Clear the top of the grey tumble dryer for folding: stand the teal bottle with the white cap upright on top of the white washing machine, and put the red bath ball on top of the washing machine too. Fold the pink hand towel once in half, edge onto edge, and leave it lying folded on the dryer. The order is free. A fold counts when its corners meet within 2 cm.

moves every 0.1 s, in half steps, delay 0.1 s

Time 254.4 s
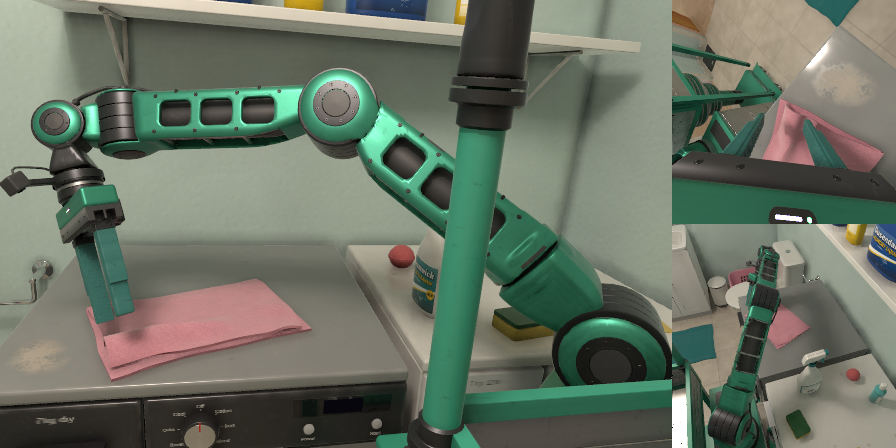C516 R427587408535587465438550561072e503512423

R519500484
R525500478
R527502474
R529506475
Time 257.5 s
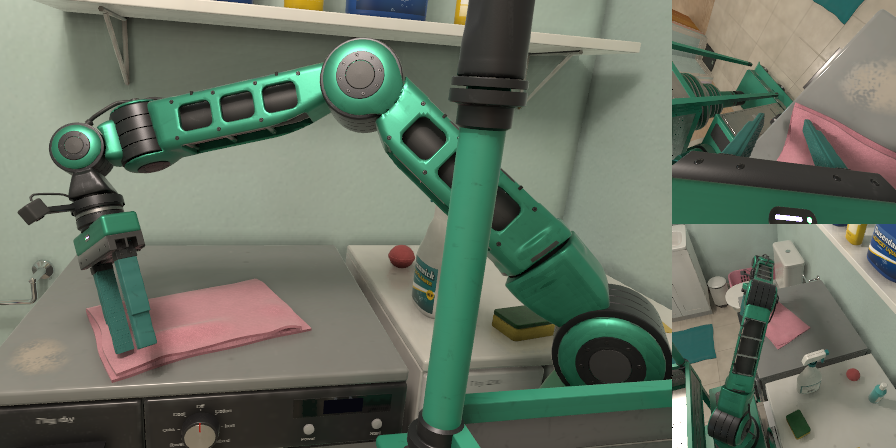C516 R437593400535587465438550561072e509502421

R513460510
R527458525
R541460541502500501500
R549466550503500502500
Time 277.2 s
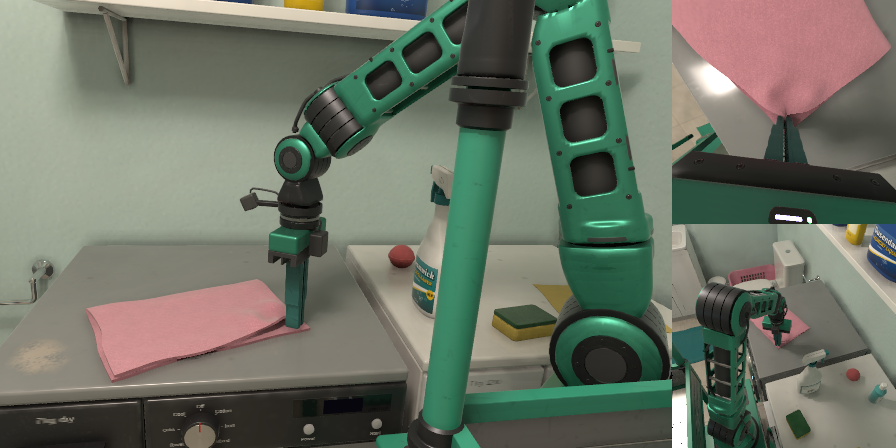C516 R489602439500600500532500595003e561465402

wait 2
R501500498
R502498497
R505496496
R507496497
R508496498
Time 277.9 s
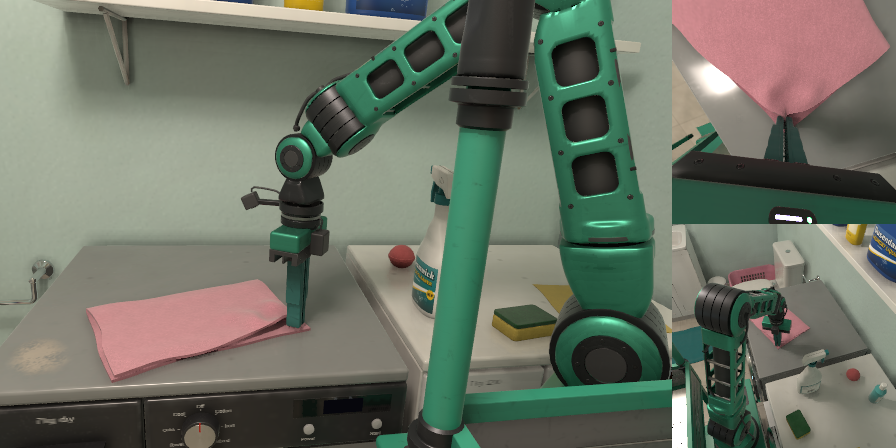C516 R489601439500600500532500595003e561465402

R509498496
R509498496
R508500498
R508500498
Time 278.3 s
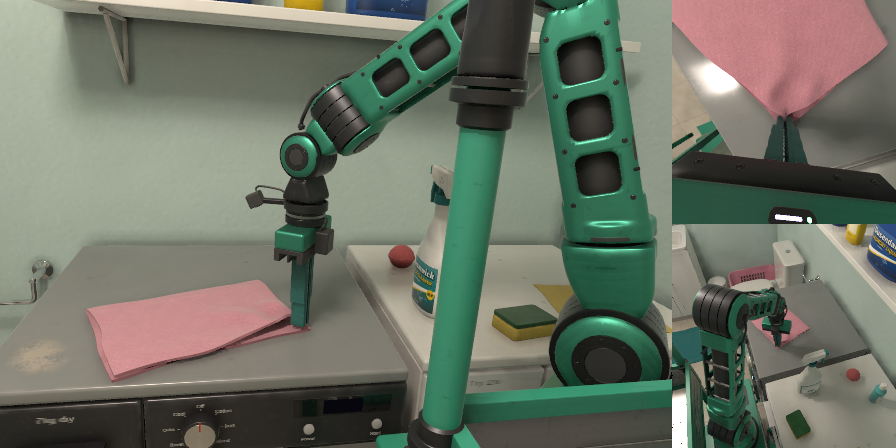C516 R491600439500600500532500595003e563464401

R505500499
R505500499
hold
hold
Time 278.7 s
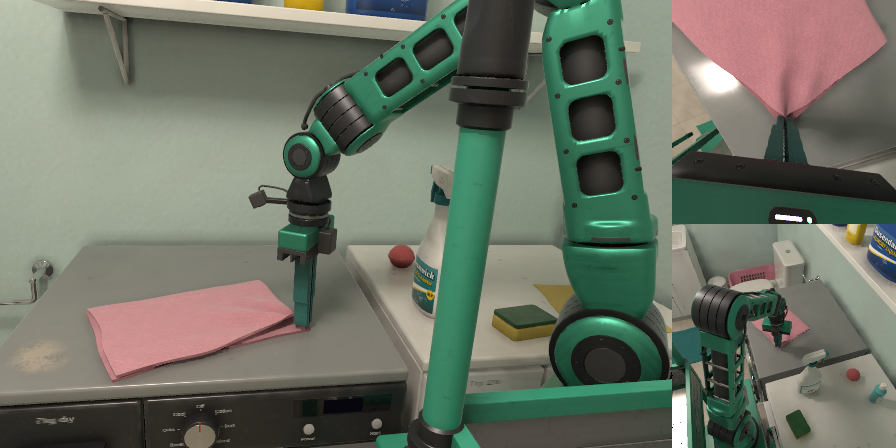C516 R492600439500600500532500595003e564464401

hold
R501500498500500500514
R501500498500500500509
hold
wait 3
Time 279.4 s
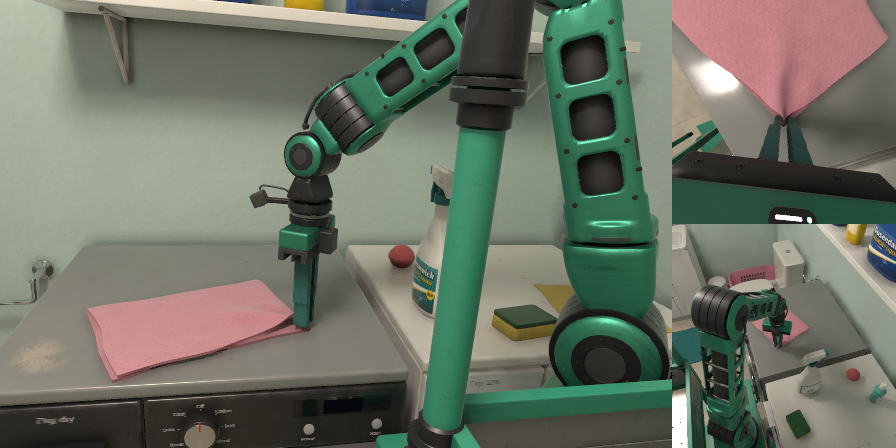C516 R492600439500600500532500595012e564464400

hold
hold
hold
hold
hold
hold
hold
hold
hold
hold
hold
hold
hold
hold
hold
hold
hold
hold
hold
hold
hold
hold
hold
hold
hold
hold
hold
hold
hold
hold
hold
hold
hold
hold
hold
hold
hold
hold
hold
hold
hold
hold
hold
hold
R499500497500500500514
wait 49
R499502497502500501516
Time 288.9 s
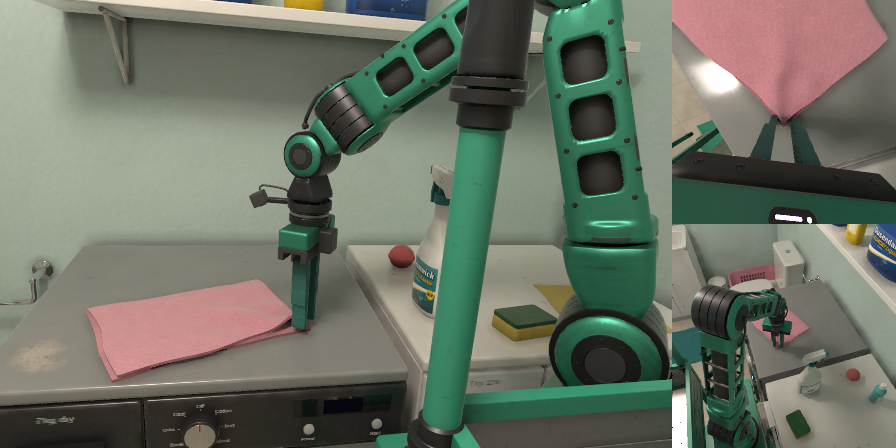C516 R492600439500600500532500595026e564464400

R499500497
hold
R501500498
hold
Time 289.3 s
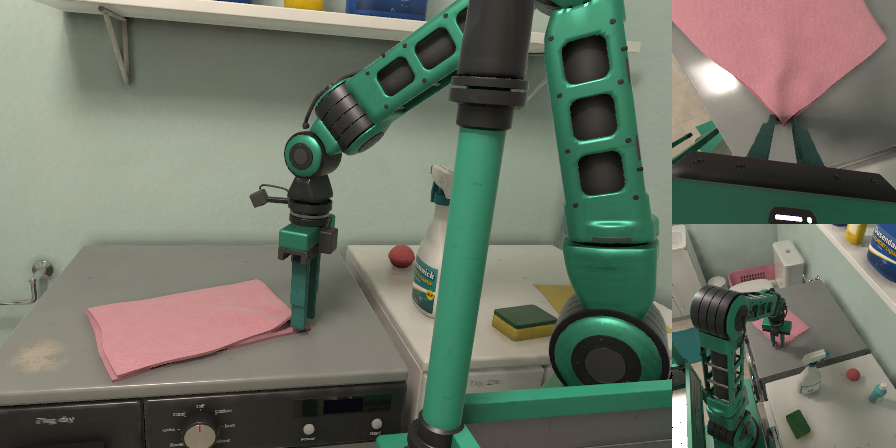C516 R492600439499600500532500595042e564464400

hold
R499500497500500500514
R499498497
R499494497500500500508
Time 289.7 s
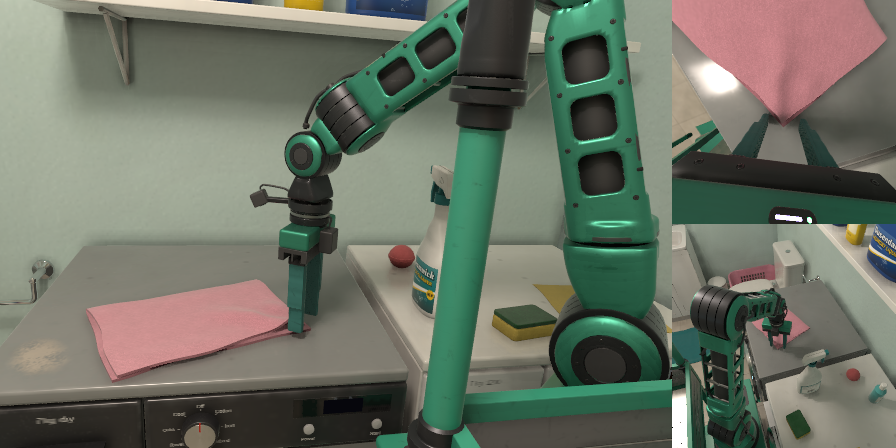C516 R492600439499600500532500595056e564464400

R499488497
R500484496
R502480497
R501476498
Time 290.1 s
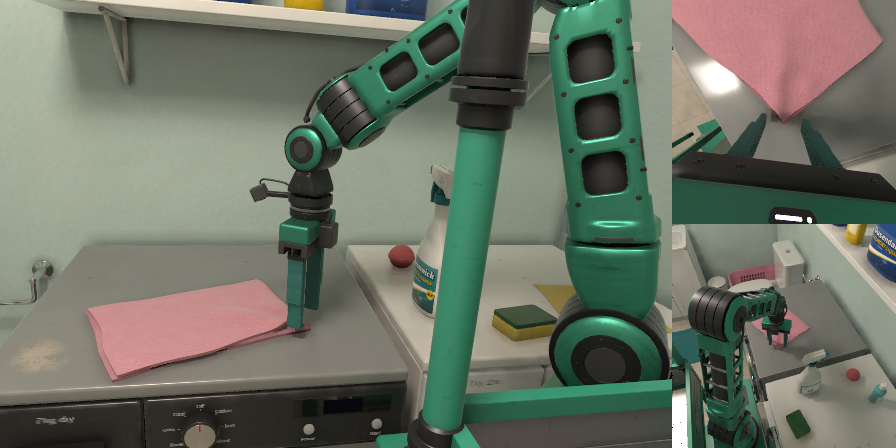C516 R492597439499600500532500595064e566463399

R499476497
R499480497501500498505
R501488498
R501494498
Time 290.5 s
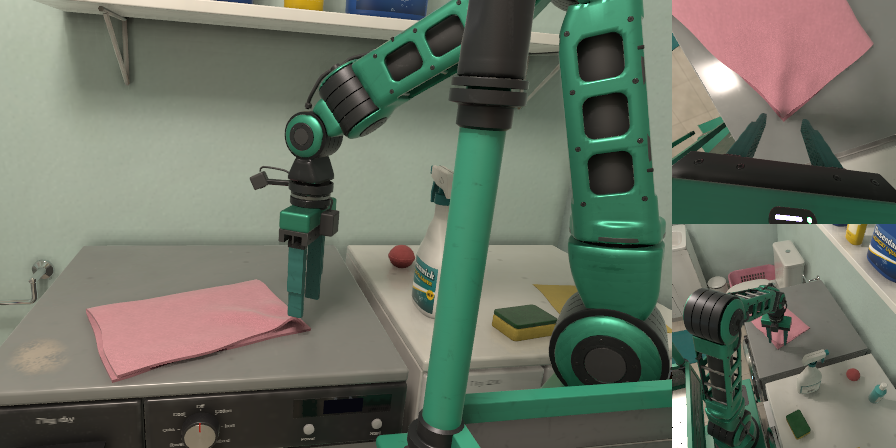C516 R492592439500600501532500595064e568462398

hold
R499498497500500500497
hold
hold
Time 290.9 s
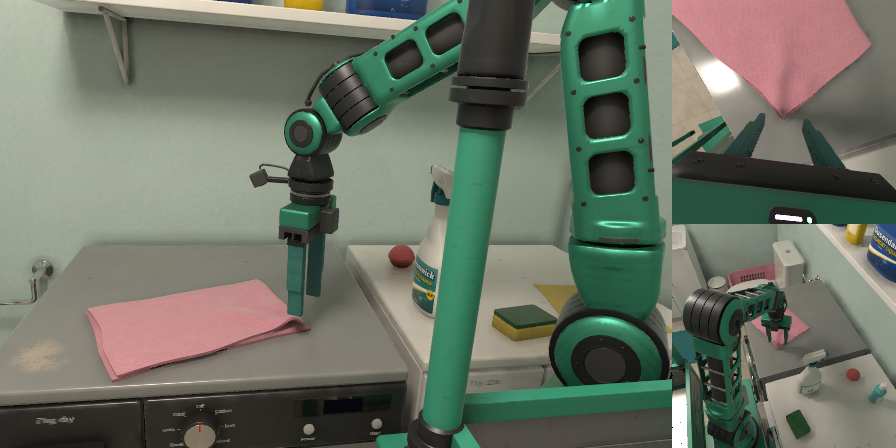C516 R492592439500600500532500595069e569462398

R499502497500500500507
hold
hold
R502500497500500500503
R500494496
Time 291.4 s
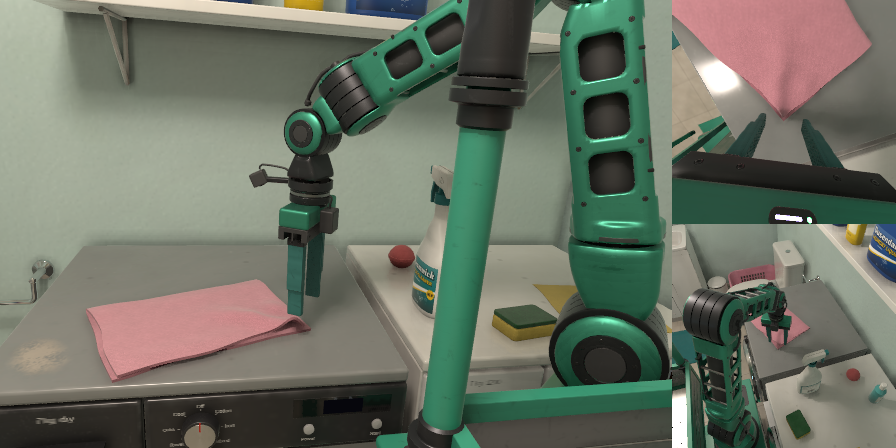C516 R492592439500600500532500595069e569462398

R498486496500500500508
R494474494
R493464491500500500512
R492450490
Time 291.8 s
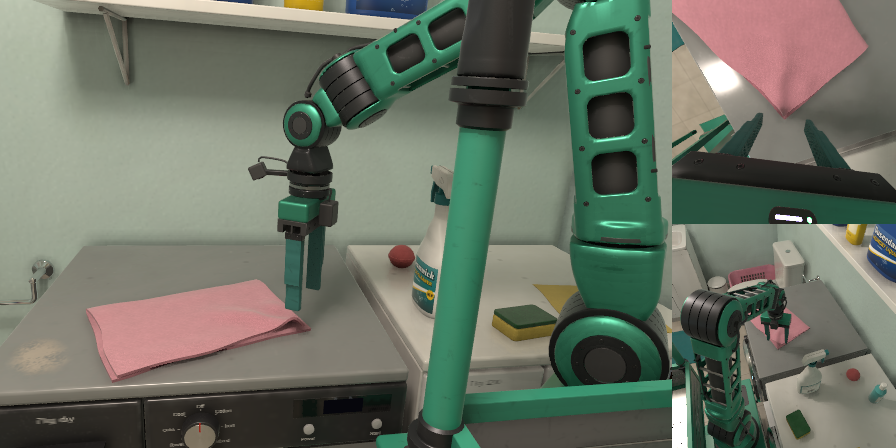C516 R491588438500600500532500595089e570462397

R491440488500500500515
R489426487
R489422487500500500513
R488424488
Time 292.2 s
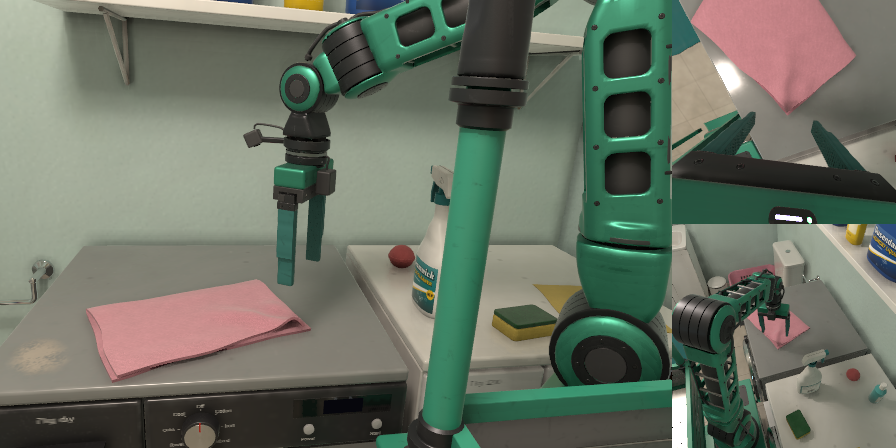C516 R490574436500600500532500595117e575461393

R488434488500500500507
R490444489
R493458491498500499504
R495470492
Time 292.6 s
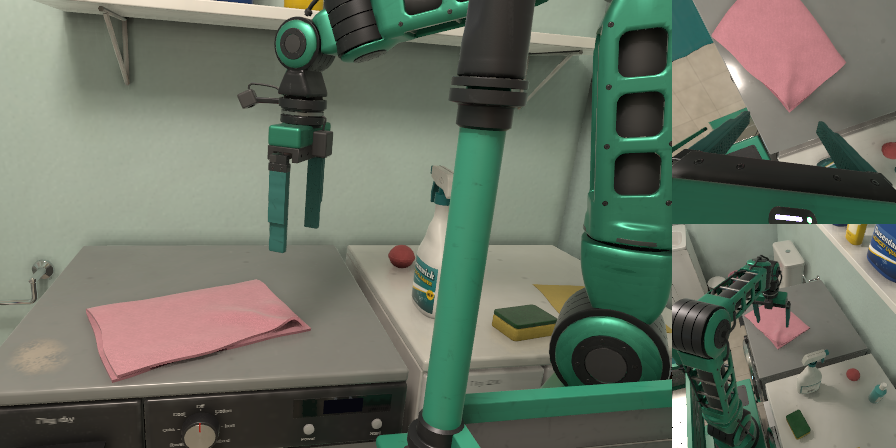C516 R487560434499600500532500595128e578460391

R497482493
hold
hold
hold
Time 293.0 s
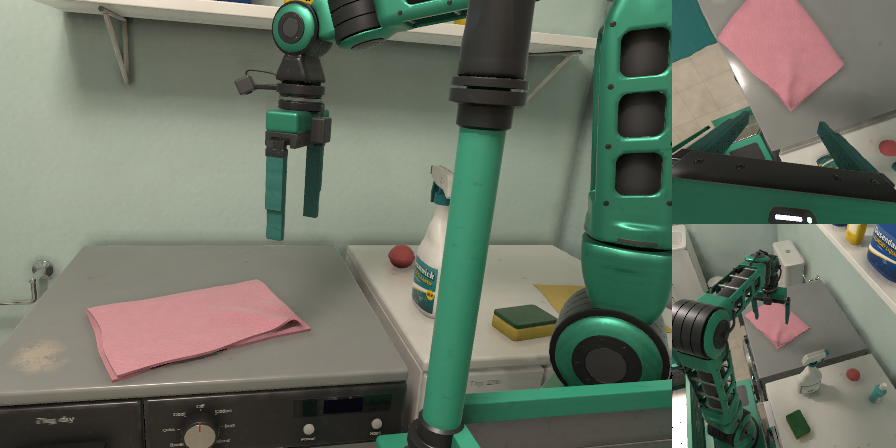C516 R487557434500600500532500595128e579460391

hold
hold
hold
hold
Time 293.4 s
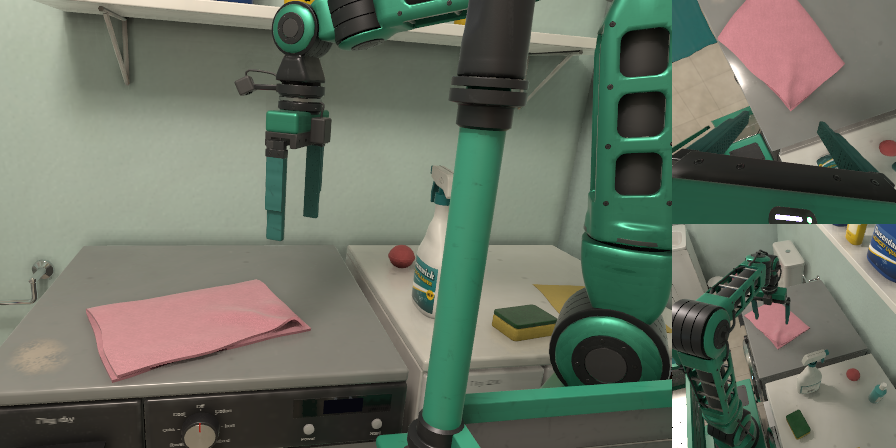C516 R487557434500600500532500595128e579460391

hold
hold
hold
hold
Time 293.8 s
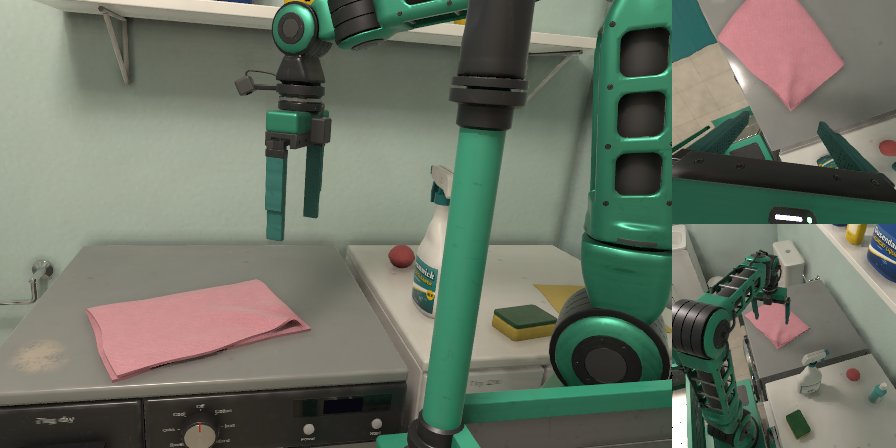C516 R487557434500600500532500595128e579460391

done
